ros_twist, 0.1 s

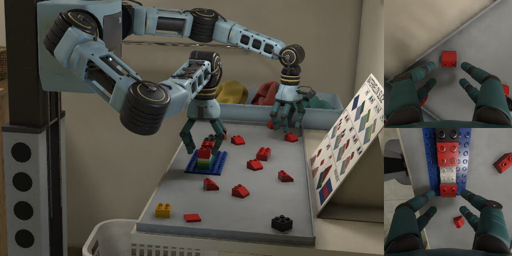R 379 -77 77, 2 0 -100, 100 -3 2, 45, tips 18 -31 131, 19 31 131, -19 31 132, -19 -31 131. L 601 302 54, 0 0 -100, -57 -82 0, 46, tips 18 31 131, 19 -31 131, -19 -31 131, -19 31 131. Base. Camera 552 -1675 559, -12 96 -26, 99 13 3

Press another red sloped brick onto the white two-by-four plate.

right_twist: {linear: {x: 0.033, y: -0.072, z: 0.040}, angular: {x: 0.00, y: 0.00, z: -0.48}}
right_gripper: {position: 0.045}
right_thumb: {thumb_x: 0.000, thumb_y: 0.000, thumb_z: 0.000}
right_index: {index_x: 0.000, index_y: 0.000, index_z: 0.000}
right_middle: {middle_x: 0.000, middle_y: 0.000, middle_z: 0.000}
right_ring: {ring_x: 0.000, ring_y: 0.000, ring_z: 0.000}
left_twist: {linear: {x: 0.000, y: 0.000, z: 0.000}, angular: {x: 0.00, y: 0.00, z: 0.00}}
left_gripper: {position: 0.046}
left_thumb: {thumb_x: 0.000, thumb_y: 0.000, thumb_z: 0.000}
left_index: {index_x: 0.000, index_y: 0.000, index_z: 0.000}
left_middle: {middle_x: 0.000, middle_y: 0.000, middle_z: 0.000}
left_ring: {ring_x: 0.000, ring_y: 0.000, ring_z: 0.000}
cmd_vel: {linear: {x: 0.000, y: 0.000}, angular: {z: 0.00}}
